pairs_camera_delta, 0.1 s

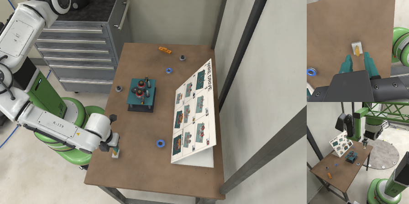R -186 208 909, 7 55 83, -99 -6 12, 32. Base. Camera 935, -6 -56 -83

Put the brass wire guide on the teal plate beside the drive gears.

position x=+1 y=+3 z=+3 rotation rx=-0.1 ry=-0.2 rz=+0.2 | base forward=+0 left=+0 turn_left=+0.0
